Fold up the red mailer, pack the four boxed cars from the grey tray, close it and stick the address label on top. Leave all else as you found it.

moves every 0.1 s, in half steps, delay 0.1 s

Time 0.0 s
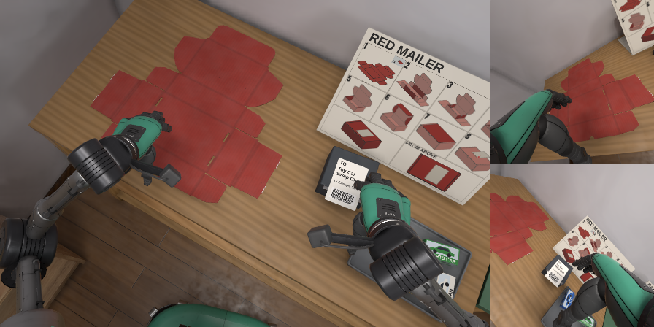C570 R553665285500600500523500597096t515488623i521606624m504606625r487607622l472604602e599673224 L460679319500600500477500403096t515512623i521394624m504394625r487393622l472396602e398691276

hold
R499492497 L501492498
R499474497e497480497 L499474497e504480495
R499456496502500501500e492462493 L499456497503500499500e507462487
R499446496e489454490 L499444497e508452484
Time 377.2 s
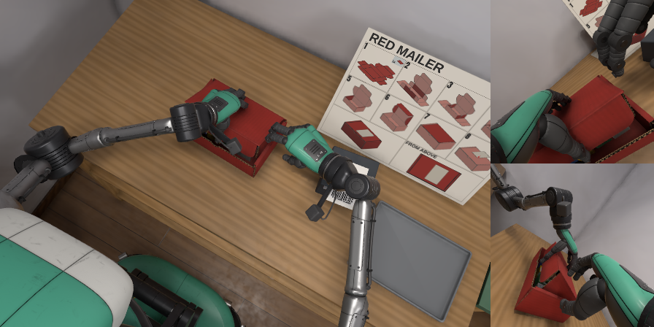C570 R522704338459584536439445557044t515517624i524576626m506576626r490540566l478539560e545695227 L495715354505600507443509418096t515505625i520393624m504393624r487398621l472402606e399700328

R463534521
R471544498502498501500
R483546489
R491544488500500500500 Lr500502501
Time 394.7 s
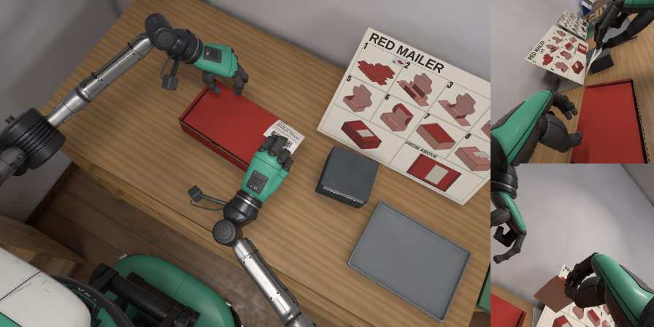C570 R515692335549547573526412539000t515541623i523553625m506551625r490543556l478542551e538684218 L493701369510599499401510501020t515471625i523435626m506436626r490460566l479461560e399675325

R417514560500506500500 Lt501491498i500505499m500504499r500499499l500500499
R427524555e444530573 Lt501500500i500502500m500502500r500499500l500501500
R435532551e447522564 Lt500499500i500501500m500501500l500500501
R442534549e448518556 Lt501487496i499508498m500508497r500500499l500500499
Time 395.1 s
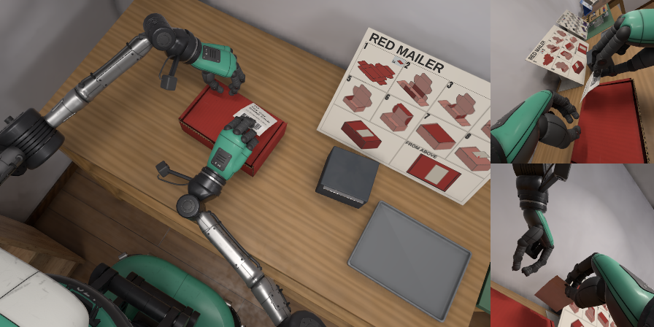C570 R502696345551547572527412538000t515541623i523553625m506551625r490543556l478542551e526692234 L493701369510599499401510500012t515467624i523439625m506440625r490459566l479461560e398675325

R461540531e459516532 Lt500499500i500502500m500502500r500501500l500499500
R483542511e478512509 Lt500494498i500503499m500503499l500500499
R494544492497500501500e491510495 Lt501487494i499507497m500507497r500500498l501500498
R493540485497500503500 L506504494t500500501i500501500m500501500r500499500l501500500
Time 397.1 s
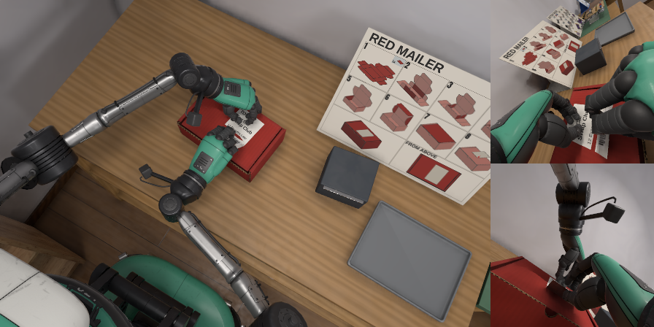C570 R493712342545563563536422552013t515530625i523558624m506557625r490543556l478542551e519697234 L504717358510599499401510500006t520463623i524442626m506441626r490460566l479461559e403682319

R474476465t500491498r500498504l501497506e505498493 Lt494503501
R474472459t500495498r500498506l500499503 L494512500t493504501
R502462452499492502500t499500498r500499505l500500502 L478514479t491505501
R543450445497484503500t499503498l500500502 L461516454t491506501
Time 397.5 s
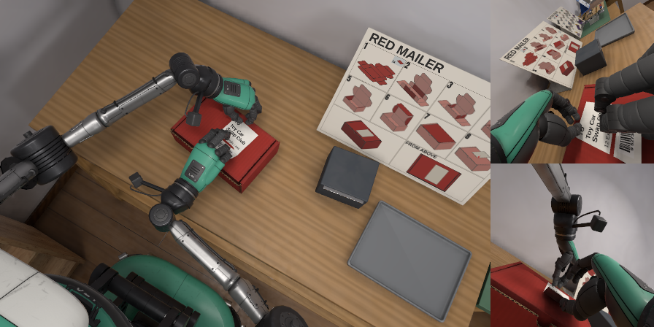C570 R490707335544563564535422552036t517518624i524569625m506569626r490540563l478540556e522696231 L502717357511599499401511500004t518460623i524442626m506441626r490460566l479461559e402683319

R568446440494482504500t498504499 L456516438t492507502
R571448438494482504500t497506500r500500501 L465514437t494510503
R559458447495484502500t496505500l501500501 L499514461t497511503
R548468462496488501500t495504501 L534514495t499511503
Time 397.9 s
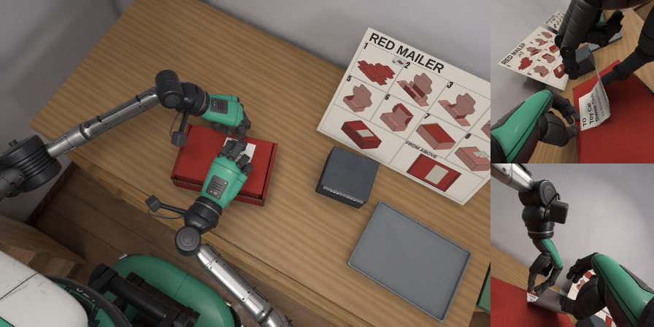C570 R502696322533566567529425560034t517520624i524569625m506569626r490540566l479540559e537686214 L498717346511599500401511500007t511464624i524442625m506441626r490460566l479461559e393689317

R528480480t495505500 L550514533t500511503i500501500
Rl500499501 L553510555t503501500i500499500
R503498499500498500500t498503500 L548498568t504496499
L538496567t504494499
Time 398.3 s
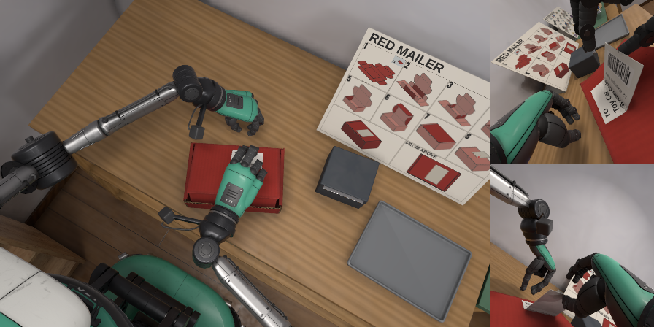C570 R505695321531567567528426561030t513525624i524569625m506569626r490540566l479539559e541682209 L507719355510600499400510500012t513469625i524442625m506441626r490460566l479461559e406683318

R499498497500500500500 L506496561t502496499
Rt500501500 L470498553
L446500527
L441498494
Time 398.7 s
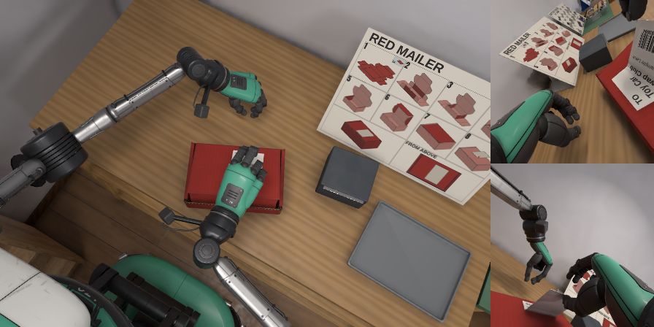C570 R505695321531567567528426561029t513525624i524569625m506569626r490540566l478539560e541682209 L502719364510599499401510500008t515465624i524442625m506441626r490460566l479461559e407679320

Rt501500500 L444498461
Rt502500500 L449498441e421538495
Rt502499500e503494503 L453500430
Rt503499500 L453494434
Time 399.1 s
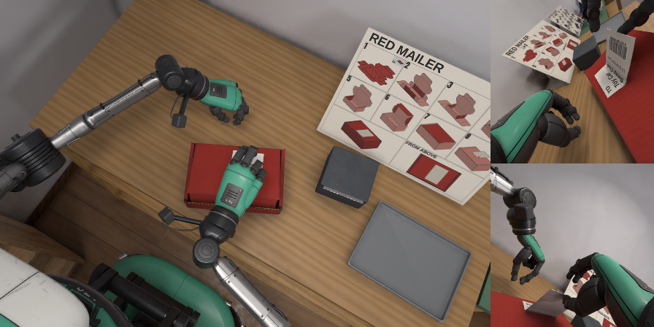C570 R505695321531567567528426561029t513525624i524569625m506569626r490540566l478539560e541681209 L493719355510599500401510500008t515465624i524442625m506441626r490460566l479461559e392687319

L453464460
L449432488
L440418514
L429426532
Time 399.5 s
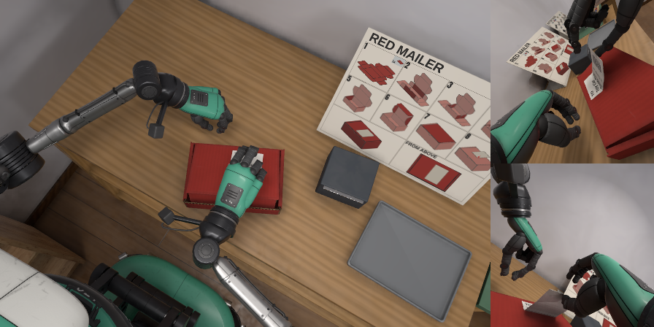C570 R505695321531567567528426561030t516524624i524569625m506569626r490540566l478539560e541681209 L481706351511599500401511500008t515465624i524442625m506441626r490460566l479461559e381687319

Rt499500500 L423436538
Rt499500500 L421442536
L432454529
L448466522
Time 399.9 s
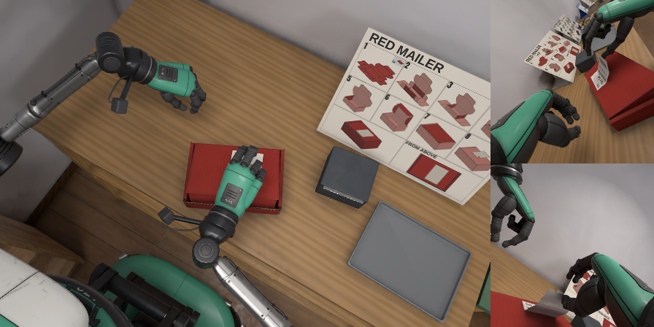C570 R505695321531567567528426561030t515524624i524569625m506569626r490540566l478539560e541681209 L468697358511599500401511500008t515465624i524442625m506441626r490460566l479461559e372682322

L471482511
L490492505
L500498500
hold
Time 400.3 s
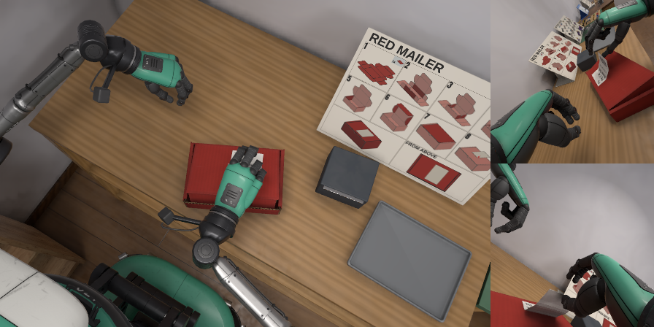C570 R505695321531567567528426561030t515524624i524569625m506569626r490540566l478539560e541681209 L464694359510599499401510500008t515465624i524442625m506441626r490460566l479461559e369681322

hold
R499504496 L521506488500494500500
R500510487 L544514478500490500500
R499518478 L572522464502484501500
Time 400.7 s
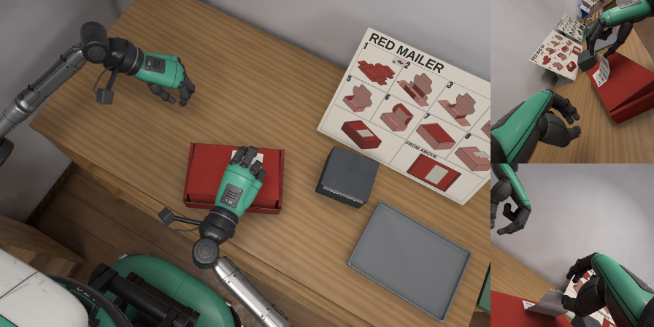C570 R505696320531567567528426561030t515524624i524569625m506569626r490540566l478539560e541681208 L468696357510599499401510497008t515465624i524442625m506441626r490460566l479461559e372682322

R499522472 L588524457502480501500
R499526472 L597526450503476499500
R501526475 L597528450501478498500
R497526478 L594534446501482498500
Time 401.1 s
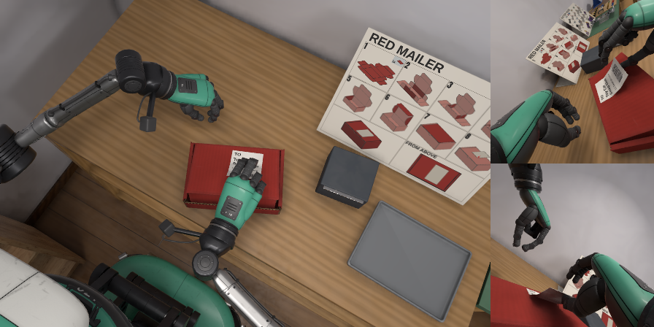C570 R505701314531567567528426561030t515524624i524569625m506569626r490540566l478539560e541681204 L486701348510599502402510482008t515465624i524442625m506441626r490460566l479461559e383686320

R499526480 L588540444501488498500
R500522487 L579542439503494499500
R502516494 L568542441
R503514499 L549538452
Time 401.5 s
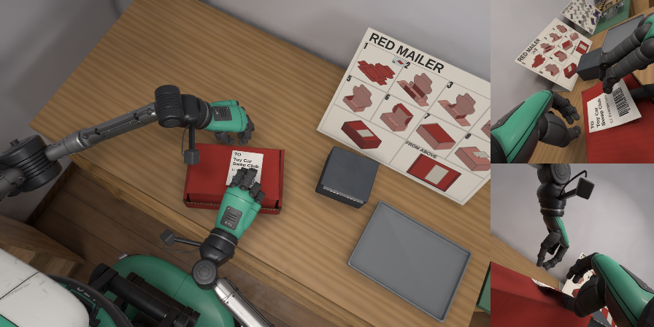C570 R505705312531567568528426561029t515525624i524569625m506569626r490540566l478539560e541681201 L502709336510599503403510477008t515465624i524442625m506441626r490460566l479461559e395689316

R500514500 L530536464
R500514500 L515530476
R498512499 L507528481
R500512500 L503526486
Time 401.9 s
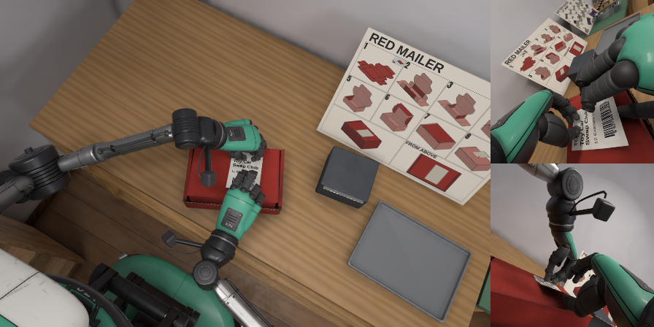C570 R505708311531567567528426561030t515525624i524569625m506569626r490540566l478539560e540682201 L507715331510599503403511477007t513464624i524442625m506441626r490460566l479461559e398692313

R500510500 L500524487
R502510501 L499522491t502501501
R502508501 L498524495
L499524497t505503501
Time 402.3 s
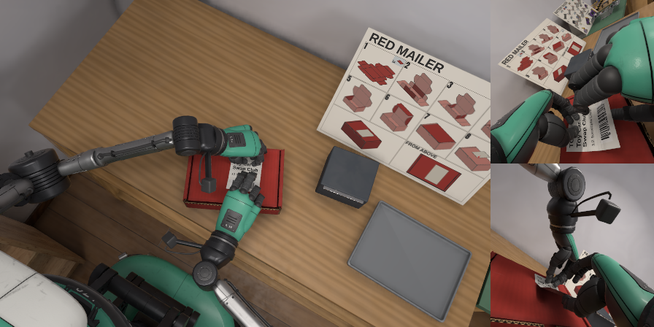C570 R505710311531567567528426561030t515524624i524569625m506569626r490540566l478539560e540682201 L507717329511599504403512477005t511462623i524442625m506441626r490460566l479461559e397693312

Lt506504501
L501524498t507505502
Lt507505502
Lt508506502
Lt509506502
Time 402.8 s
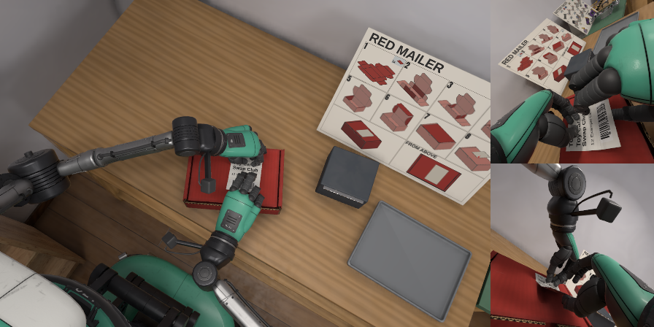C570 R505710311531567567528426561030t515524624i524569625m506569626r490540566l478539560e540682201 L507717329511599504403512477005t512462623i524442625m506441626r490460566l479461559e397693312

Lt509507503
R506500502 Lt510507503
Lt510508503
Lt511508503
hold
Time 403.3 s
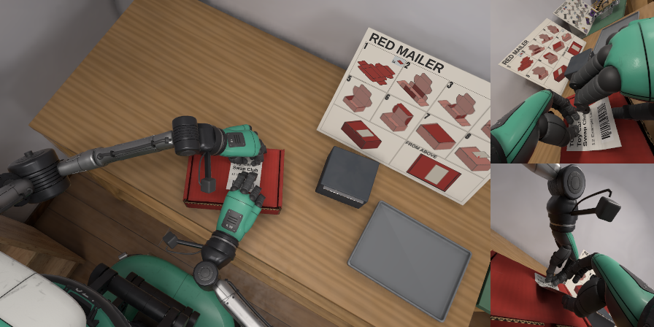C570 R505710311531567567528426561030t515524624i524569625m506569626r490540566l478539560e540682201 L507717330511599504403512477005t513462624i524442625m506441626r490460566l479461559e397693312

Lt511509502
Lt511509502
R503500499 Lt512510502
R502502494
R501502490 Lt512510502
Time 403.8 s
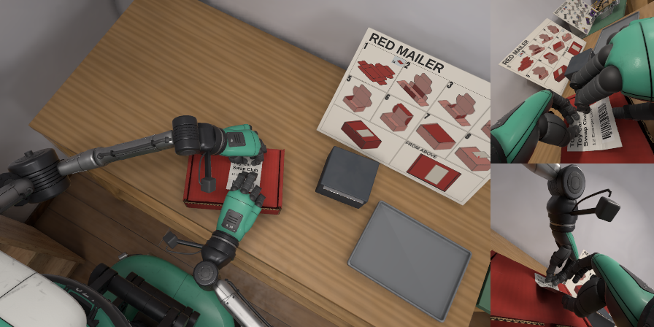C570 R505710311531567567528426561030t515524624i524569625m506569626r490540566l478539560e540682200 L507717330511599504403512477006t514463624i524442625m506441626r490460566l479461559e397693312

R500502487
R500500487 Lt512511502
R503500486
R503500486 Lt510511503
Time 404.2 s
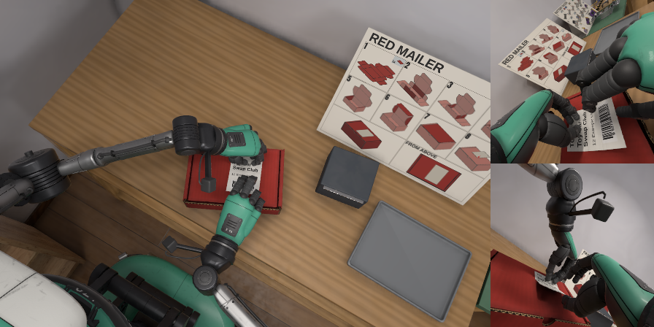C570 R505710309531567567528426561030t515524624i524569625m506569626r490540566l478539560e540681198 L507717330511599504403512477006t516463624i524442625m506441626r490460566l479461559e397693312

R502502488 Lt509511503
R500502489 Lt508512503
R501502490
R502500488
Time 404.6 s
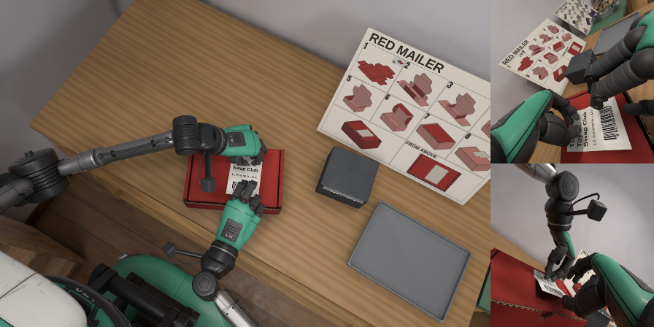C570 R505710306531567567528426561030t515524624i524569625m506569626r490540566l478539560e541680197 L507717330511599504403512477006t517463624i524442625m506441626r490460566l479461559e397693312

R500500487 Lt507513503
R500500489
R500500494 Lt506513503
hold
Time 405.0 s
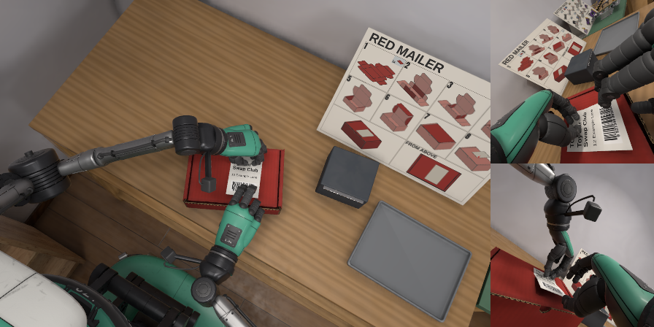C570 R504710304531567567528426561030t515524624i524569625m506569626r490540566l478539560e541679195 L507717330511599504403512477007t517464624i524442625m506441626r490460566l479461559e397693312

Lt506514503
R502500501
Lt505514503
hold
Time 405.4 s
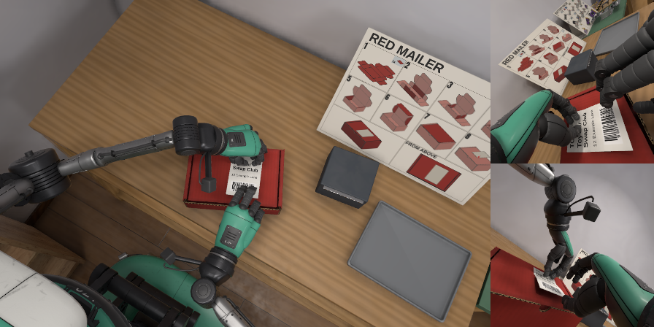C570 R504710303531567567528426561030t515524624i524569625m506569626r490540566l478539560e541679195 L507717329511599504403512477007t516464624i524442625m506441626r490460566l479461559e397693312

R504500499
R519502494 L498522495497506503500
R540504489 L497518497497514503500t505514502
R564518487 L497514497499512502500t505515502
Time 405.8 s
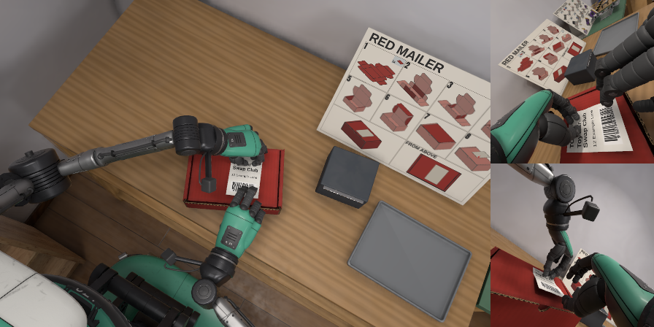C570 R508710302531567567528426561030t515524624i524569625m506569626r490540566l478539560e542676192 L507717329511599502402511482007t516464625i524442625m506441626r490460566l479461559e398692313

R580532490 L495510496
R567544496 L495508496t503513502
R543546505 Lt501510502
R518542509 Lt500508502
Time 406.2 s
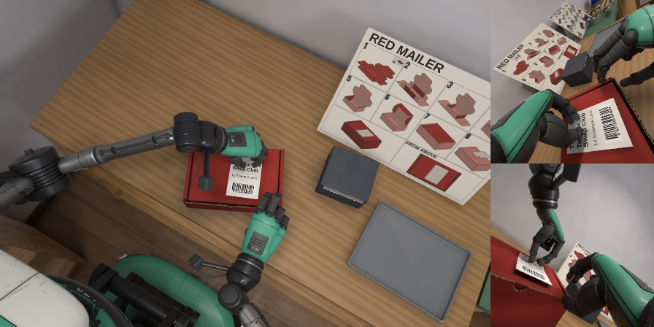C570 R520717301531567567528426561030t515524624i524569625m506569626r490540566l478539560e543672188 L507717329511599502402511484012t519469625i524442625m506441626r490460566l479461559e397692313

R506534506 L496510499t499507502
R501526504 L493510489t498506501
R501520503 L494510476t497505501
Rt501501501e501502509 L492510463t498505501
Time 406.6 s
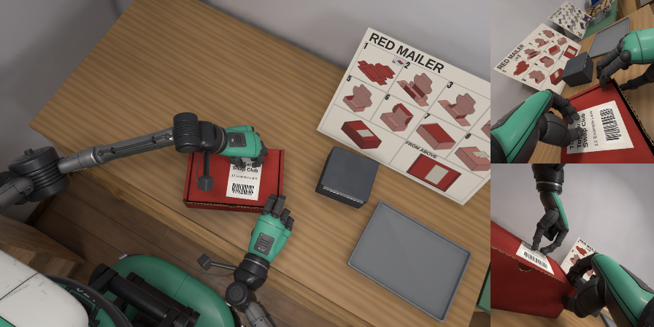C570 R522722302531566568528425560031t514524624i524569625m506571625r490540566l478539560e543674189 L507717327511599502402511484012t516469626i524442625m506441626r490460566l479461559e397693312

Rt502501501m501498500 L492510452t500504501
Rm501496499 L492510446t501502500
L493510442t502501500
Rm500495500 L503510444t503500500
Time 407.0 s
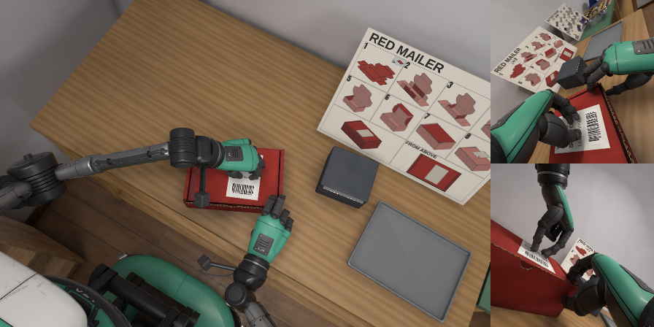C570 R522723302532566568528425560032t515524625i524569625m507573625r490540566l478539560e543674190 L505717318511599503402511484013t513470625i524442625m506441626r490460566l479461559e395696310

R501508504t501500499m500494500 L514508454t503500500
Rm500493500 L526510480t505498500
L532510511t505496500
Rm500493499 L527510537t504496499
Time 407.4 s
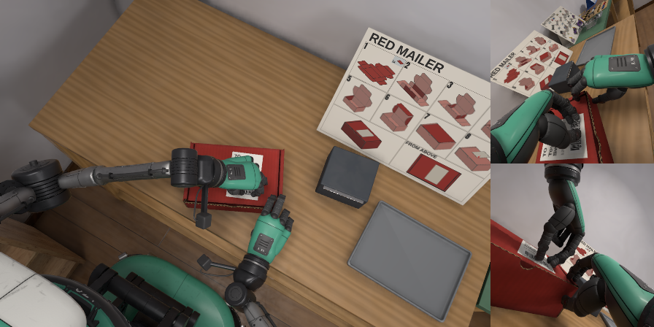C570 R522723302532566568528425560032t515524624i524569625m507572626r490540566l478539560e543674190 L508717311510599502402511484013t515470625i524442625m506441626r490460566l479461559e399696308

Rt501501500m500492499 L515510554t502494499
L507510564
Rt501502500m500492498 L505510568t497497499
Rm500491498 L506508566t495499500
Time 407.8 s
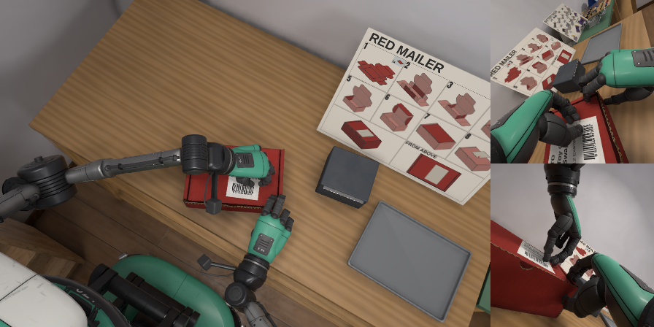C570 R522723302532566568528425560032t515523624i524569625m507571626r490540566l478539560e543674190 L511717320510599502402510484006t521463624i524442625m506441626r490460566l479461559e402693310

L503506563t494501500
L490506552t493503501
Rm499490498 L473506539
L454504522t494505501e455502514
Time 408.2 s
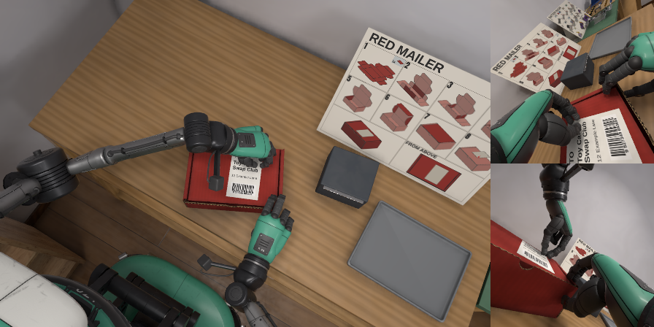C570 R522723302532566568528425560032t515523624i524569625m507571626r490540566l478539560e543674190 L511717330511599502402511484003t517460623i524442625m506441625r490460566l479461559e401691313

Rt501503500 L443502509t495506501
Rm500489497 L453502488t496507502
Rm500489497 L474504467t498507502
L488506449t500506501
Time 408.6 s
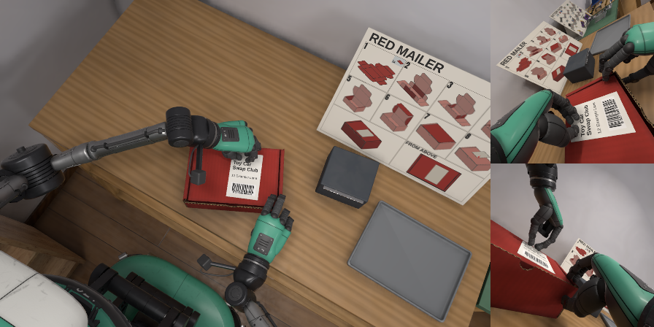C570 R522722302532566568527425560032t515523625i524569625m506571626r490540566l478539560e543674190 L502717330511599502402511484006t511463624i524442625m506441625r490460566l479461559e392693313

Rm500489497 L495506443t502505501
Rt501504500m500488497 L495506443t503504501
L497502444t504503501
Rt501504499m499488497 L497502444t504502501
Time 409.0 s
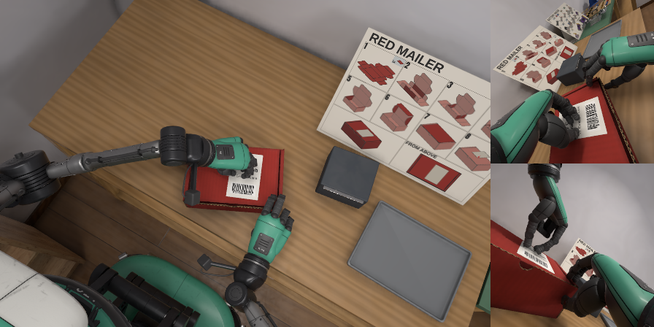C570 R522722302532566568527425560032t515523625i524569625m507571626r490540566l478539560e543674190 L500717319511599503402511484010t511467625i524442625m506441625r490460566l479461559e391696311

R501508503m499487497 L495498447t504503500i500497500m500498500
R501490496 L487474470t502507500i500492500m500492500
R506466489t501502499i500503500m499489496 L477444500t501511500i500487501m500487500
R529438485t501495500i500508500m500498497 L462432529t499514500i500483501m500484500
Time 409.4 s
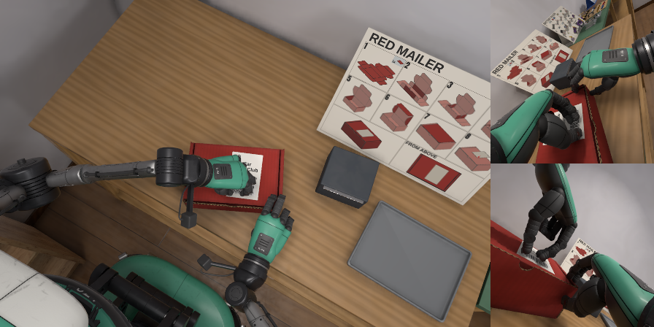C570 R522721301531567568528425560027t515525624i524569625m506564625r490540566l478539560e544671189 L499714311511599502402511484020t516472625i524437625m506437625r490460566l479461559e390696310

R554420485t500489500i500510500m500514501 L450440546t499512499i500486500m500487500
R571416485m501517503 L441448551m500492500
R575420486t499494500m500513502 L437448552
R565434489 L436452549t500501500
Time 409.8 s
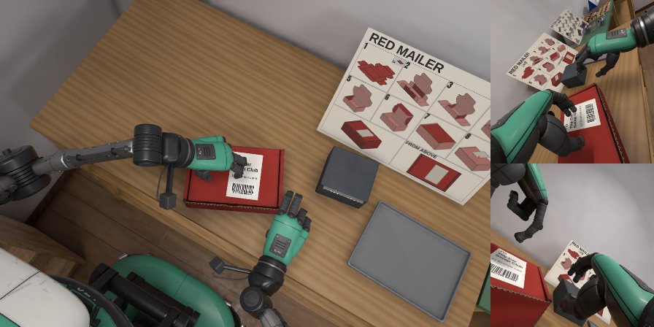C570 R535704298531567567528426561048t515515624i524579625m506577625r490540566l478539560e546655180 L487701321511599502402511484049t515486624i524421625m506421625r490460566l479461559e382692315

R550448490 L438456550
R527470495 L447462542
L459468532
L477482517
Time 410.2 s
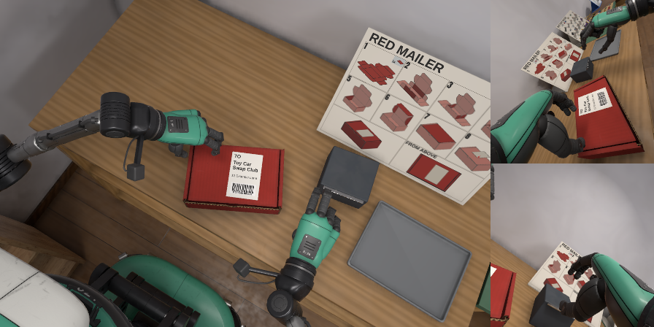C570 R541697297531567567528426561050t515514624i524579625m506579625r490540566l478539560e545647176 L477693328511599502402511484050t515486624i524420625m506421625r490460566l479461559e374688318

hold
hold
L500500500
hold
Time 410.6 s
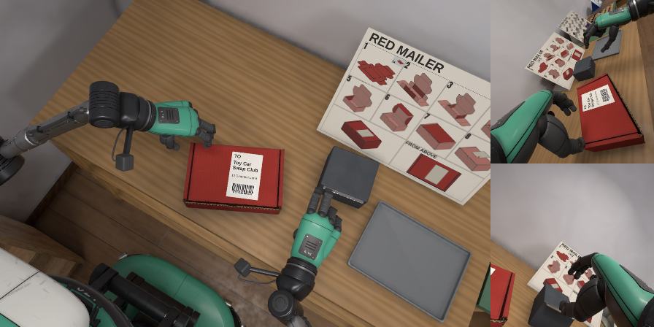C570 R542697297531567567528426561050t515514624i524579625m506579625r490540566l478539560e545648176 L475692330510599502402511484050t515486624i524420625m506421625r490460566l479461559e373687318

hold
hold
R498500499
hold
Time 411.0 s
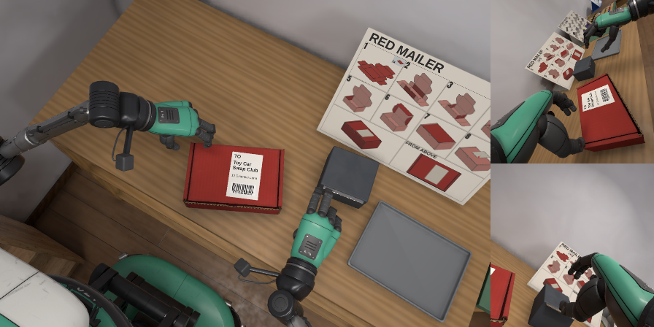C570 R542697297531567567528426561050t515514624i524579625m506579625r490540566l478539560e545648176 L475692330510599502402511484050t515486624i524420625m506421625r490460566l479461559e373687318

hold
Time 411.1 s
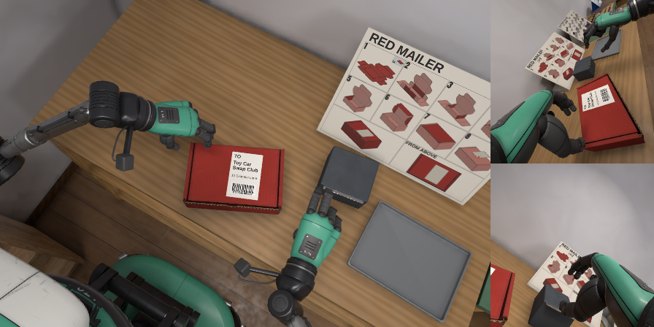C570 R541697297531567567528426561050t515514624i524579625m506579625r490540566l478539560e545648176 L475692330510599502402511484050t515486624i524420625m506421625r490460566l479461559e373687318

hold
hold
hold
hold
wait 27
done
